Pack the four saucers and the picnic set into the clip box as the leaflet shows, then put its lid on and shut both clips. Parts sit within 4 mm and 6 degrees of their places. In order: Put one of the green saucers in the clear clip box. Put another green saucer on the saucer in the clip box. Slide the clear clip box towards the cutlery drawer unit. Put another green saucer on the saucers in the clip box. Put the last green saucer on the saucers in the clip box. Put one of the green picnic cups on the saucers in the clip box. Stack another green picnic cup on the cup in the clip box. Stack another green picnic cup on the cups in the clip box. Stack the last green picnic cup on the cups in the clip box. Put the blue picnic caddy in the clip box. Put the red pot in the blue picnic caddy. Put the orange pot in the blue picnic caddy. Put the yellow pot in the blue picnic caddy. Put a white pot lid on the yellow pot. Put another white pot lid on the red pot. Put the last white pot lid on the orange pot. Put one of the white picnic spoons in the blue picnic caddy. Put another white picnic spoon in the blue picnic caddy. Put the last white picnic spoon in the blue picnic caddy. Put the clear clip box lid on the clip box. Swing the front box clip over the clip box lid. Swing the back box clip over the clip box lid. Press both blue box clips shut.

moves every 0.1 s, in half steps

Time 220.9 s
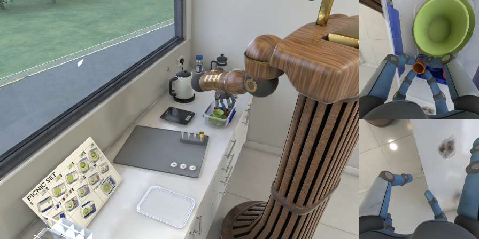C536 R646735717499600498493502600053t500463679i646500658m500536679r354500657e723645649 L582762648525595481408518465037t500529679i528500678m499472678r471500679e527664567

L490454504m501496501e496474511
L487444506m500500501
L484430503i501500500
L485418495498500501500m500502500
L478420474498500504500t500501500e464460492
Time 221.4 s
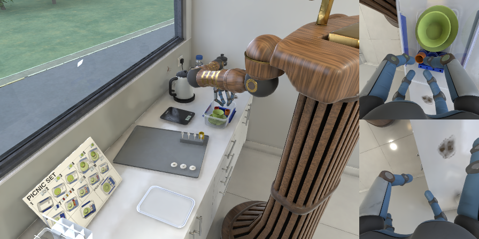C536 R646735717499600498493502600053t500463679i646500658m500536679r354500657e723645649 L579745649525595481408517465039t500529679i529500678m500470679r471501679e521656567

L463440442497500508500e444464472
L444462418496500511500e433476457
L438480408496502514500e435484451
L437492407496502514500e441488451
L438496408495502512500e445488450
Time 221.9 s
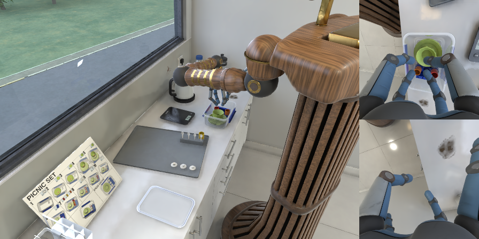C536 R646735717499600498493502600053t500463679i646500658m500536679r354500657e723645649 L565736629514597481406507466039t500529679i529500678m500471679r471500679e502649554

L438498408493500514500e449486449
L439500407495500515500e452488446
L438506405495502515500e454488445
L435514405493502514500e459488448
L438526408495502512500e464494447
